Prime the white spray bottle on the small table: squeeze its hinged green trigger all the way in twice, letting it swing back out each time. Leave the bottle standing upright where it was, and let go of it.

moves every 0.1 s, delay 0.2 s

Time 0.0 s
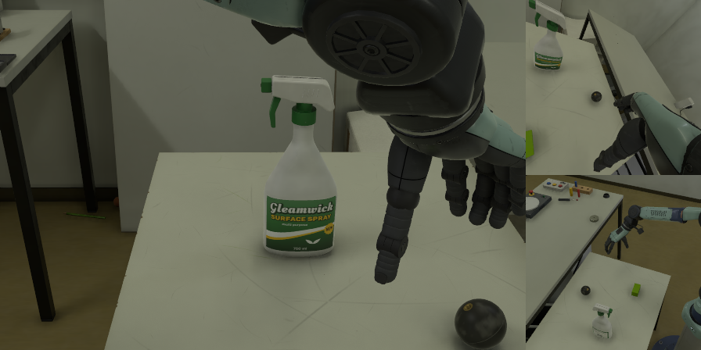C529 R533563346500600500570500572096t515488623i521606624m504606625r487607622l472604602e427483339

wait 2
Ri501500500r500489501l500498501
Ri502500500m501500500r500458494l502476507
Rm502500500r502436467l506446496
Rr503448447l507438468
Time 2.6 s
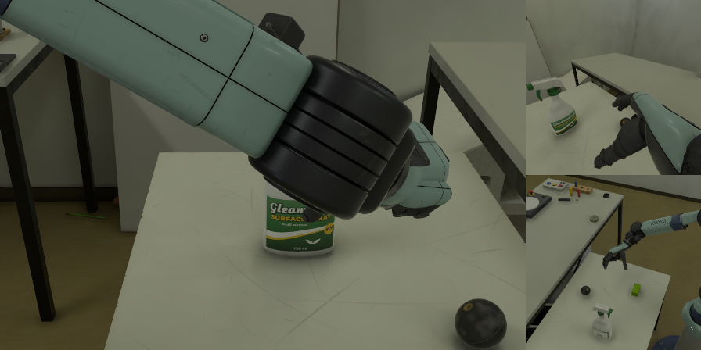C529 R524570376483576563589485543096t515491624i524602625m506602625r490540566l479539560e429487331

R489510531520509509500
R490510531520509509500
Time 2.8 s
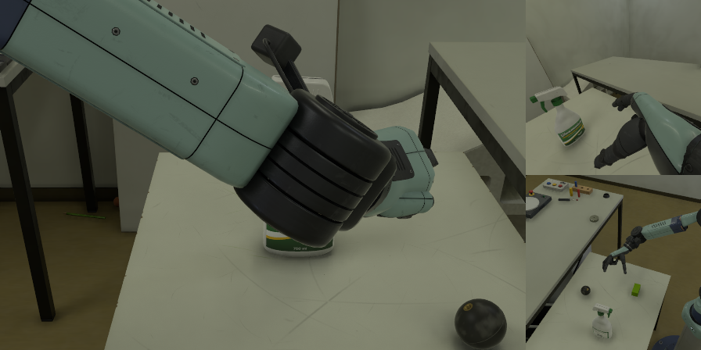C529 R523572382482567572592485536096t515491624i524602625m506602625r490540566l479539560e430489329

R490511531520509509500e509516478
R490510531521510509500e511519476
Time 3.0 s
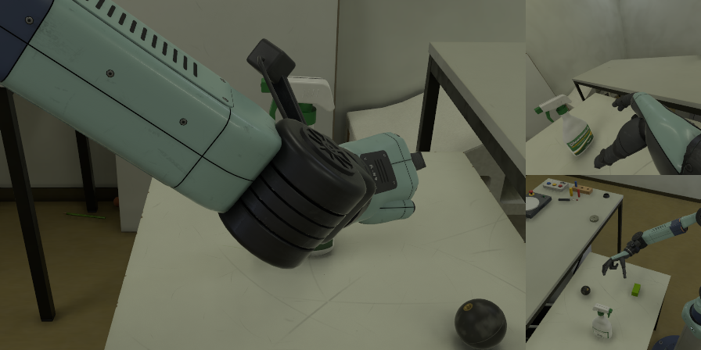C529 R521573387483557580594486530096t515491624i524602625m506602625r490540566l479539560e432490326

R490510532521510509500e513522475
R491509533521509509500e516525476
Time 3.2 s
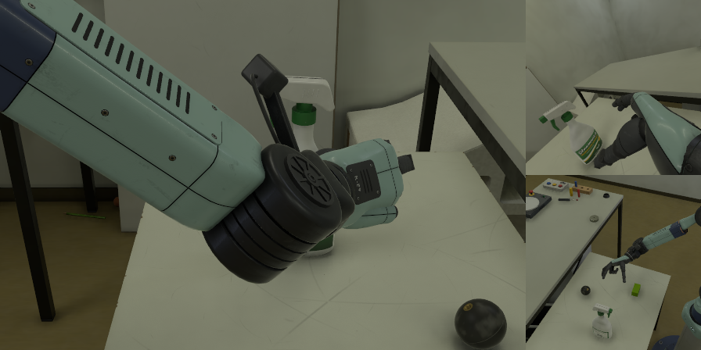C529 R519574393485547587596488523096t515491624i524602625m506602625r490540566l479539560e433493322

R491509534520509509500e519528477
R492508534520509509500
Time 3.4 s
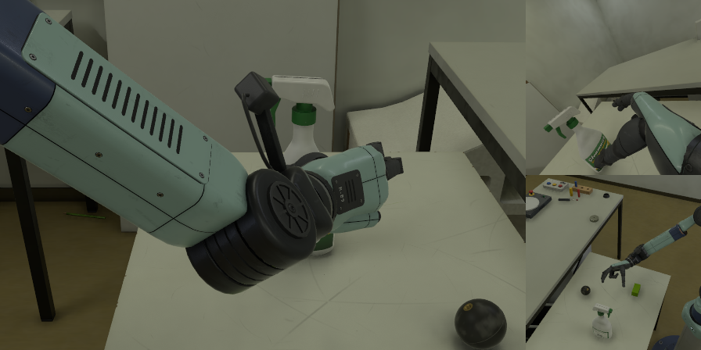C529 R518575398488535593598490516096t515491624i524602625m506602625r490540566l479539560e436497318

R492508532519509509500
R494507529518508509500
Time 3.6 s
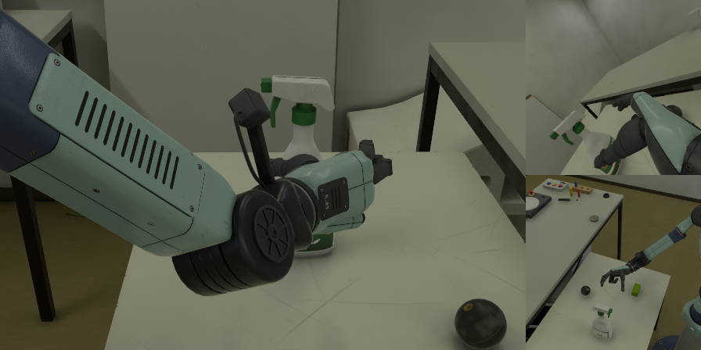C529 R517576405492520598599495509096t515491624i524602625m506602625r490540566l479539560e439502315

R495505526514506507500
R497503523510505505500
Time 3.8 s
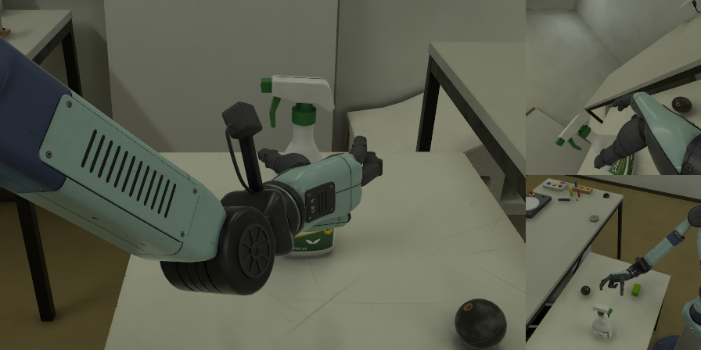C529 R516577409495512599600498505096t515491624i524602625m506602625r490540566l479539560e443507312

R498502518
R499501511
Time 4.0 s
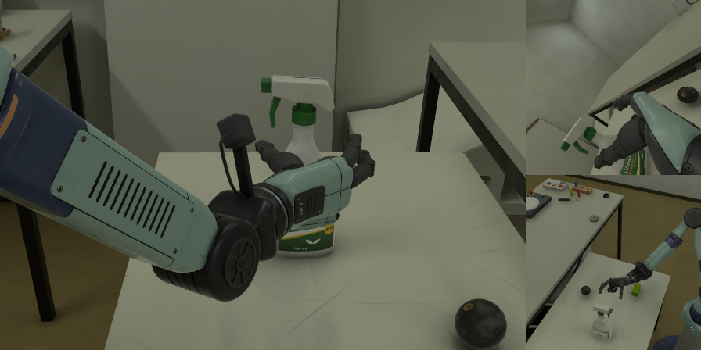C529 R515578414498504600600502502096t515491624i524602625m506602625r490540566l479539560e447510312

hold
hold
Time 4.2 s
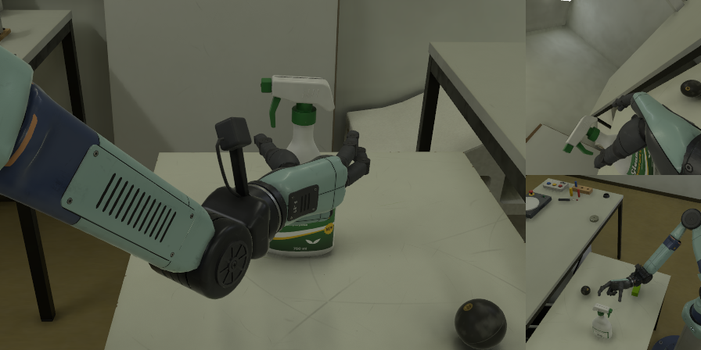C529 R515578417500501600600503500096t515491624i524602625m506602625r490540566l479539560e449511313

hold
R500500501t500501500i500499500m500499500
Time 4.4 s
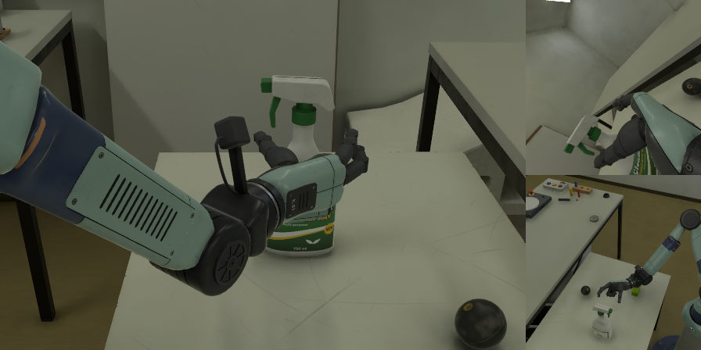C529 R515578417500500600600503500096t515491624i524602625m506602625r490540566l479539560e449511313

R497504505t500505500i500494500m500495500
R495507512500499500500t500505500e510509501
R493509522t500504500i500496500m501495500
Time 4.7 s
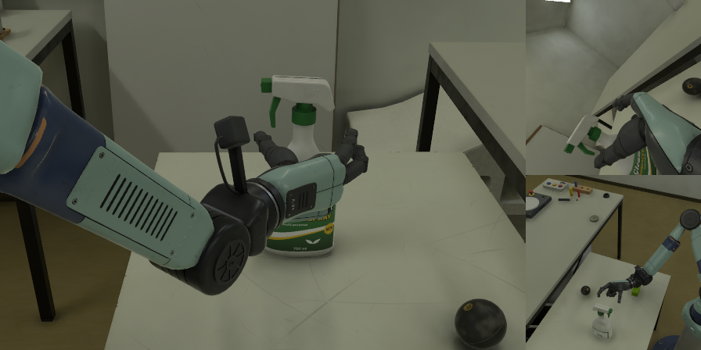C529 R515578418500500600600503500094t515492624i524601625m506602625r490540566l479539560e449511313

R493508530501499500500t500508501i500496501m500496500r500500499l500500499
R494505536t500501500i500499500m500499500r501500500l501500500
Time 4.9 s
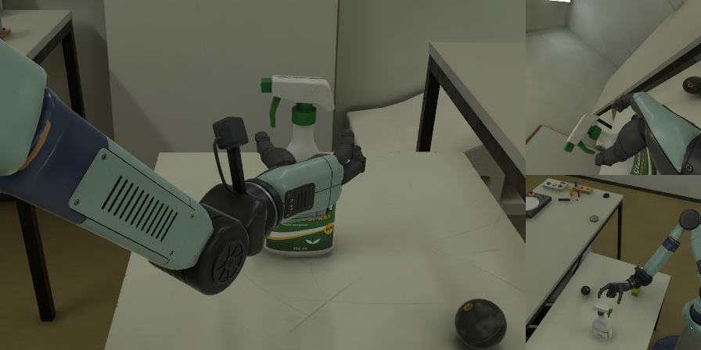C529 R514579420500500600600503500086t515496624i524596625m506598625r490540566l479539560e451513313

R496503537500499500500r501500500
R498501534i500502500r500500501l500500501
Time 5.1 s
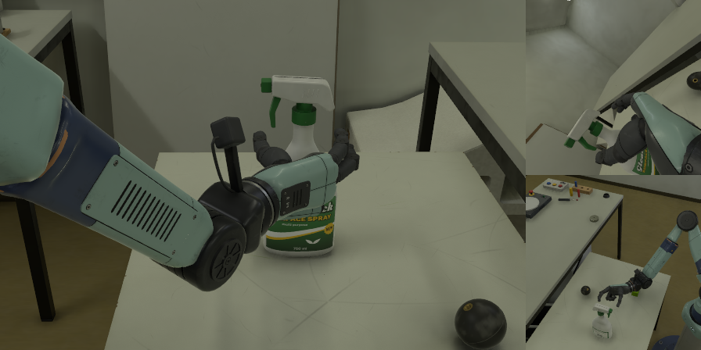C529 R513580425499500600600503501080t515500625i523595626m506596625r490540566l479539559e455515316

R499501528i500501500r499500500e515504517
R499500521
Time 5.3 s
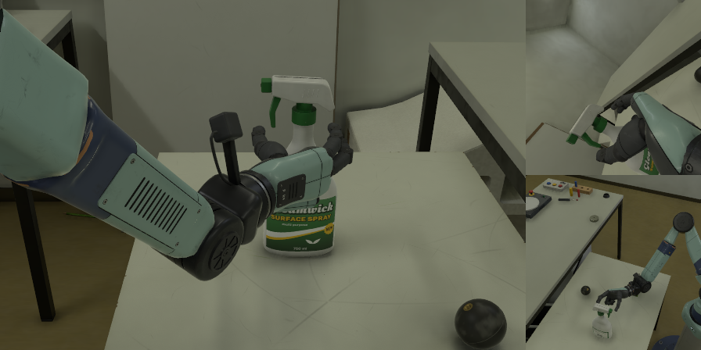C529 R512581431499500600600503502082t515499625i524595625m506596625r491540566l479539559e459515320

R500500515
hold
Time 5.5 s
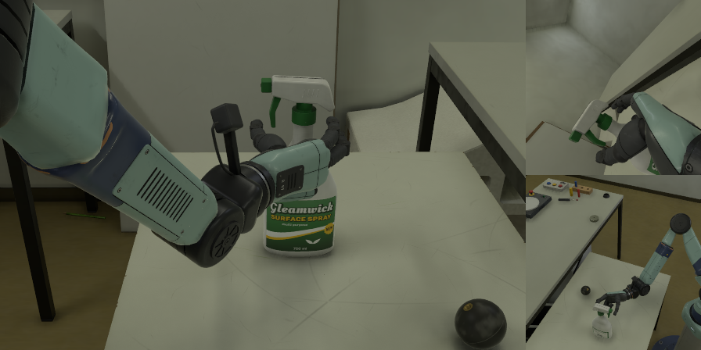C529 R512581436498500600600503502083t515498624i524596626m506596625r490540566l478539560e461516322

R500500504
hold
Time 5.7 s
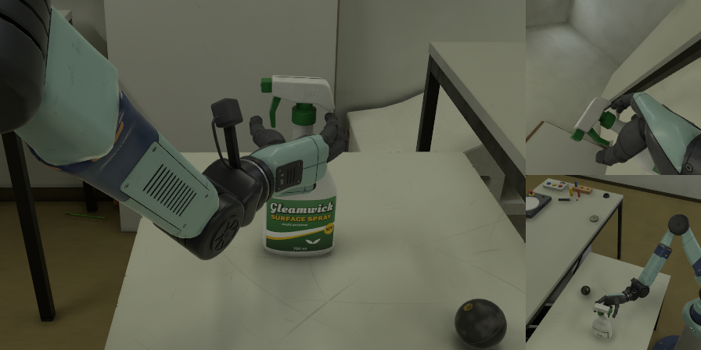C529 R512581438498500600600503502083t515498624i524596625m506596625r490540566l478539560e462516324

hold
Rt500506500i500495500m500494500
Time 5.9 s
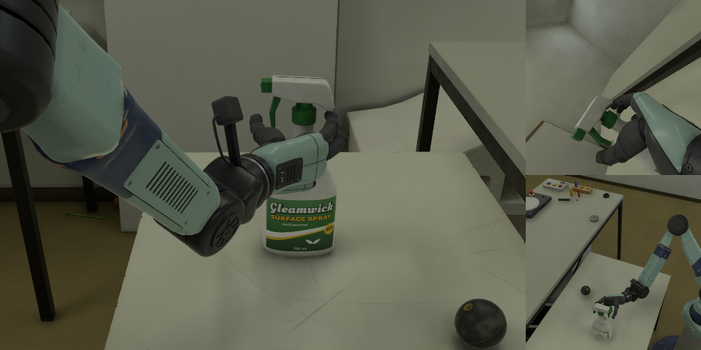C529 R512581439498500600600503502083t515498624i524596625m506596625r490540566l478539560e462516324

R500501500t500512500i500488500m500488500
Rt500512500m500488500
